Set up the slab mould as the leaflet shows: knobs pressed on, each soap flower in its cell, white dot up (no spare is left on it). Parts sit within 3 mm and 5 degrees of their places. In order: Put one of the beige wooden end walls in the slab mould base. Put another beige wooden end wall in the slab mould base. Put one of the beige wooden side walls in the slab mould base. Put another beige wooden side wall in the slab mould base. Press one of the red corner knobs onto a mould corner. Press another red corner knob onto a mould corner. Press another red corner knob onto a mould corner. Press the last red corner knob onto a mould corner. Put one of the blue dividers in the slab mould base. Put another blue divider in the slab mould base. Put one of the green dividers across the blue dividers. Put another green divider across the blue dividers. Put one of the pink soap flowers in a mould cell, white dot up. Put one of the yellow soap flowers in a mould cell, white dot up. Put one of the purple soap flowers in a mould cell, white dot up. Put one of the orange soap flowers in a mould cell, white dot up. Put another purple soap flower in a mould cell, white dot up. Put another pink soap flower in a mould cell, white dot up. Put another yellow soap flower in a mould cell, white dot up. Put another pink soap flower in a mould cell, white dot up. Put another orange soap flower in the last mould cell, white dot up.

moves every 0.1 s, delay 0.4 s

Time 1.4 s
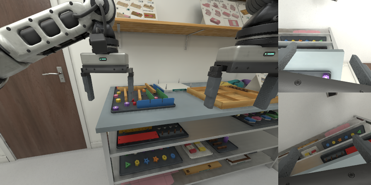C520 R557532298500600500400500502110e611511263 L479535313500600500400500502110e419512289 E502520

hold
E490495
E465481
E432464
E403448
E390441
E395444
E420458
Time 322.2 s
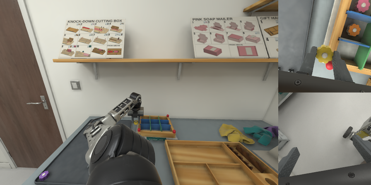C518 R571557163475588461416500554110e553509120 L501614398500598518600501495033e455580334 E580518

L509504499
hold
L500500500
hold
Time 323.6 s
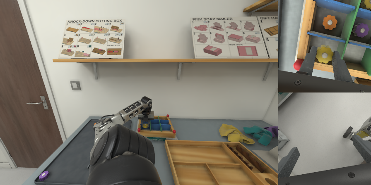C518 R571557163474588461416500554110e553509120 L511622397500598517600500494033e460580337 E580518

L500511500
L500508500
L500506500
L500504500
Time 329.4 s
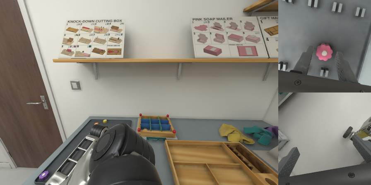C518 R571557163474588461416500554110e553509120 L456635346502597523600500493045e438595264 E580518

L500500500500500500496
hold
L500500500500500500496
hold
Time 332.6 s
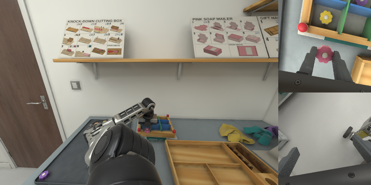C518 R571557163475588461416500554110e553509120 L519614382501598522600501494033e457579336 E580518

L512506514
L506505507
hold
hold
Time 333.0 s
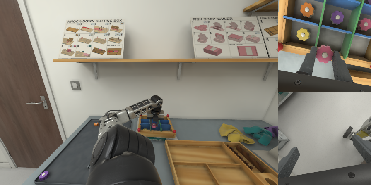C518 R571557163475588461416500554110e553509119 L529615393501598522600501494033e468572345 E580518

hold
hold
hold
L501501499
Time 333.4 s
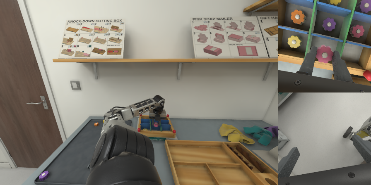C518 R571557163474588461416500554110e553509120 L531617396501597522600500494033e469571346 E580518

hold
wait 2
L500502500
L500505500
L500509500
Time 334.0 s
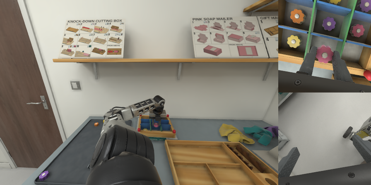C518 R571557163474588461416500554110e553509120 L531617396501597522600500494033e469571346 E580518

L500512500
L500514500
L500516500
L500516500
L500514500
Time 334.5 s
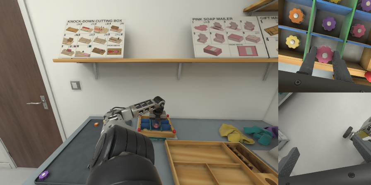C518 R571557163474588461416500554110e553509120 L531620396501597522600500494033e469572345 E580518

L500512500
L499510500
L500508500
L500506500
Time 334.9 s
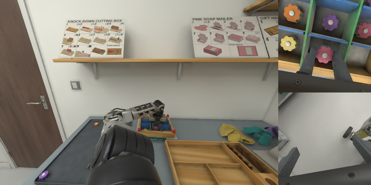C518 R571557163474588461416500554110e553509120 L531627396501597522600500494033e470573345 E580518

L500505500
L500504501
hold
hold
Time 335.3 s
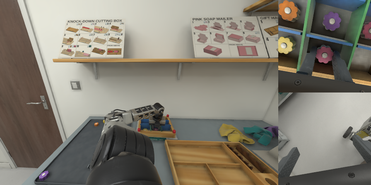C518 R571557163474588461416500554110e553509120 L531631396501597522600500494033e470574345 E580518

hold
L500500500500500500514
L500500500500500500505
hold
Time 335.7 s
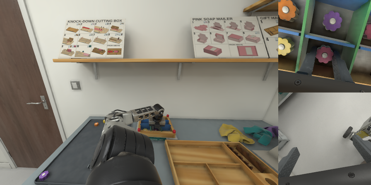C518 R571557163474588461416500554110e553509120 L531632396501597522600500494033e470574345 E580518

hold
hold
hold
L500497500
L500493500
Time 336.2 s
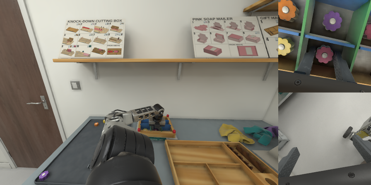C518 R571557163474588461416500554110e553509120 L531632396501597522600500494038e470574345 E580518

L500488500
L500484499
L500481499
L500479500
L500479500
L499480500500500500508
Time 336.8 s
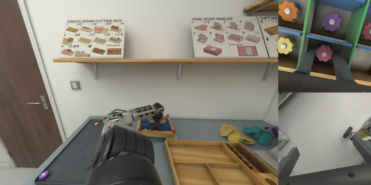C518 R571557163474588461416500554110e553509120 L531628396501597522600500494038e469573345 E580518

L494485501
L488491501
L482496501
L477498502
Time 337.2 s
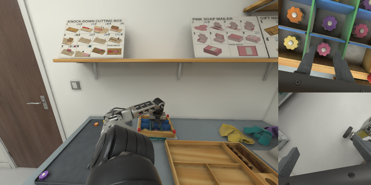C518 R571557163474588461416500554110e553509120 L531618396502597522600500494046e469572345 E580518

L469498503501501500500
L461498503502501501500
L457498502502501501500
L456498502501501500500
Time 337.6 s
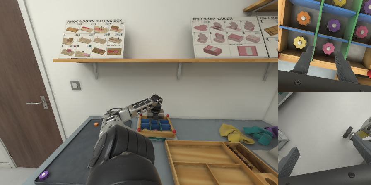C518 R571557163474588461416500554110e553509120 L525615396502597522600500494046e465574343 E580518

L456499501501501500500
L456500500
L456501500501501500500
L457504500
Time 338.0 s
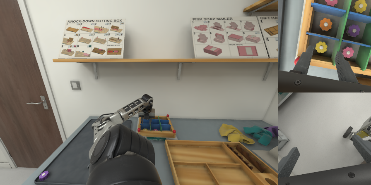C518 R571557163474588461416500554110e553509120 L508614397502597525600500492046e455579334 E580518

L458508499
L458512498500501501500
L459513498501501501500e489508479
L459514498501501500500e494513479
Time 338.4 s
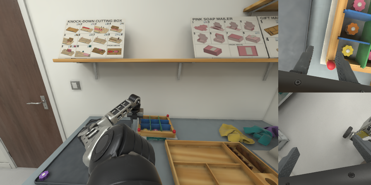C518 R571557163474588461416500554110e553509120 L486615397503597526600500490046e446581325 E580518

L459515497e494510481
L460515497500501500500
L464513498
L469511498501500500500
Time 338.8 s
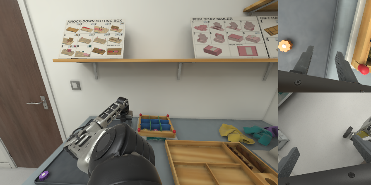C518 R571557163475588461416500554110e553509120 L470620396503596527599500489046e441585316 E580518

L477509498
L483507498
L491503500
hold
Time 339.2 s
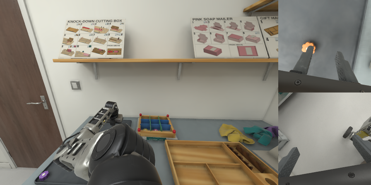C518 R571557163474588461416500554110e553509120 L454626395503596527599500488046e438586310 E580518

hold
hold
L501506500
L501512501
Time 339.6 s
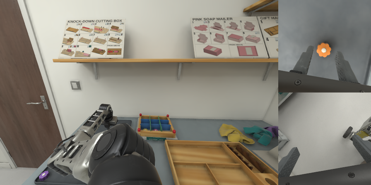C518 R571557163474588461416500554110e553509120 L447628394503596527599500488046e437586308 E580518

L500515501
L500515501
L500513500
L501509501
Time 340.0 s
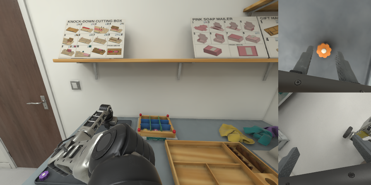C518 R571557163474588461416500554110e553509120 L448631394503596527599500488046e437586308 E580518

L500505500500501500500
hold
hold
hold
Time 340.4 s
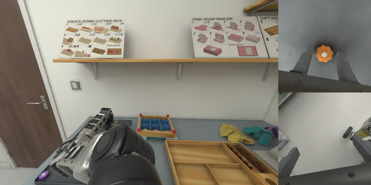C518 R571557163474588461416500554110e553509120 L448636395503596527599500488046e438588308 E580518

hold
hold
L500499501
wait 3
L500500500500500500496
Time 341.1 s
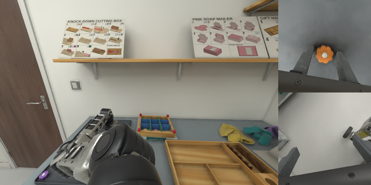C518 R571557163474588461416500554110e553509120 L448636395504596527599500487046e438588308 E580518

hold
L500500500500500500496
hold
L500500500500500500496
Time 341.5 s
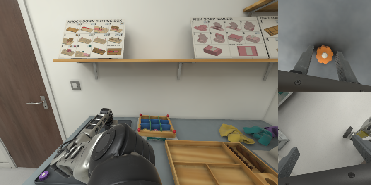C518 R571557163474588461416500554110e553509120 L448636395504596527599500487042e438588308 E580518

hold
L500500500500500500496
hold
L500500500500500500496
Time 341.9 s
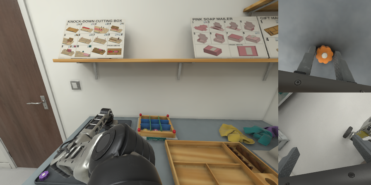C518 R571557163474588461416500554110e553509120 L448636395504596527599500487034e438588308 E580518

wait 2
L500489500e500499500
L503478498
L515476489500499500500
L527481480
L534488475
L538493473499499500500
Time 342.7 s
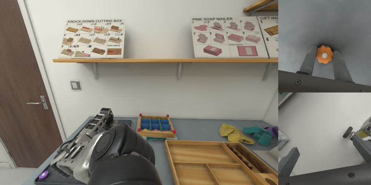C518 R571557163475588461416500554110e553509119 L448632395504596527599500487033e438587308 E580518

L541495474
L542495475500499500500e507511496
L543494479e510511502
L543493482499499499500
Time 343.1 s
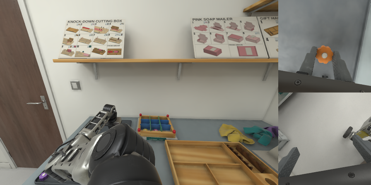C518 R571557163474588461416500554110e553509120 L460626386503596528599501489033e437589303 E580518

L544493485
L546492488500499500500
L546490494500499500500e512493530
L546489501e510481539
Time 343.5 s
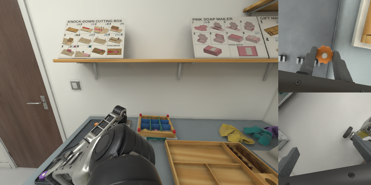C518 R571557163475588461416500554110e553509120 L478623376502596528600501490033e440593304 E580518

L545489505499499500500e514479542
L545489507e523485539
L545490511500499499500e526482538
L545492515e526476538
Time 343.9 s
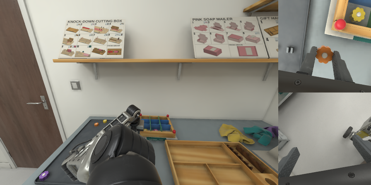C518 R571557163475588461416500554110e553509120 L498619373502596528600501492033e446590317 E580518

L544496519e530476534
L542500522
L542501523
L541501523
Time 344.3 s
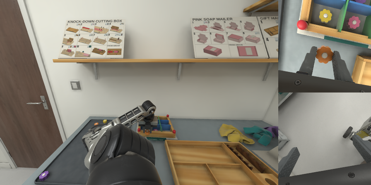C518 R571557163475588461416500554110e553509120 L518615377501596527600501493033e456581334 E580518

L538502521
L534503518500500499500e531469517
L526504514e525472512
L518505510e518481507
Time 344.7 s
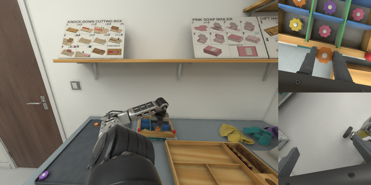C518 R571558163475588461416500554110e553509119 L537615386501596527600501494033e471570347 E580518

L510504506
hold
L501501500500500500500
hold
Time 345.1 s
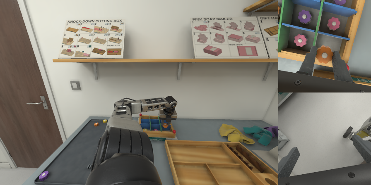C518 R571557163474588461416500554110e553509120 L549616394501596527600501494033e482558352 E580518

L500500500
hold
hold
L500502500
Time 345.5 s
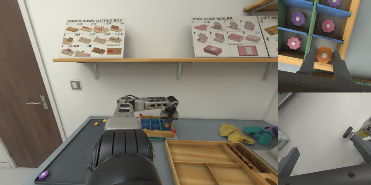C518 R571557163475588461416500554110e553508120 L551616395501596527600500494033e484557353 E580518

L500504499
L500508499
L500512499
L500516500
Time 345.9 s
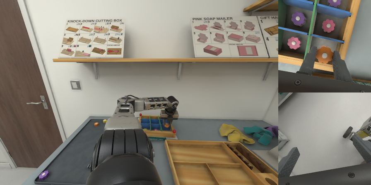C518 R571557163474588461416500554110e553508120 L551616395501596527600500494033e484557353 E580518

L500517500
L500517500
L500516500
L500513500
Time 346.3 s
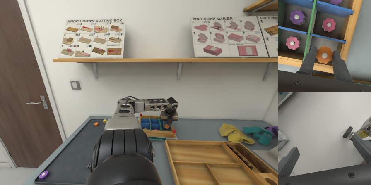C518 R571557163474588461416500554110e553508120 L551622395501596527600500494033e484560352 E580518

L500511500
L500508500
L500507500
L500505500
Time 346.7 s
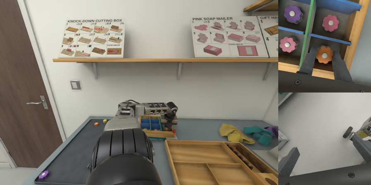C518 R571557163474588461416500554110e553508120 L551628394501596527600500494033e484565351 E580518

L500503500
hold
hold
L500502500500500500514
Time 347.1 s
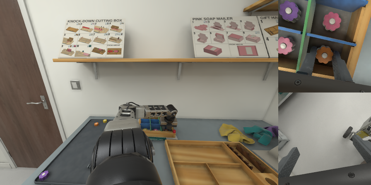C518 R571557163474588461416500554110e553508120 L551631395501596527600500494033e485567351 E580518

L500502500500500500505
L500501500500500500496
L500500500500500500497
hold
hold
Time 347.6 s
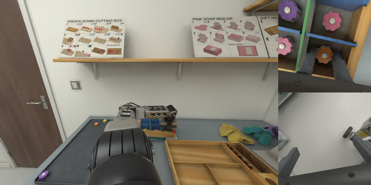C518 R571557163474588461416500554110e553508120 L551632395502596528600500494041e485567351 E580518

hold
hold
L500496500
L500492500
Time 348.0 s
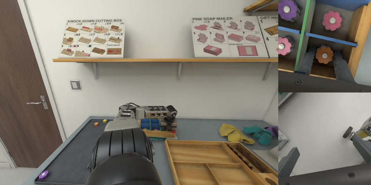C518 R571557163474588461416500554110e553508120 L551632395502596528600500494038e485567351 E580518

L499487500
L499484500
L500481500
L500480499
L500479499
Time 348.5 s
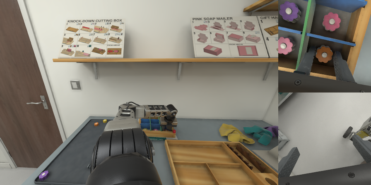C518 R571557163474588461416500554110e553508120 L551628395502596528600500494038e484564351 E580518

L500479500e499489501
L500479500
L500480500501500500540
L496482501504500500540e493505499
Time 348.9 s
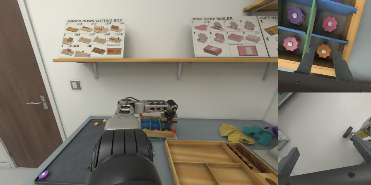C518 R571557163474588461416500554110e553508120 L551620394502596528600500494038e483558353 E580518

L491482504507500500540e488519496
L485478507511500500533e484526492
L482471508515500499500e482524490
L480470509516500499500
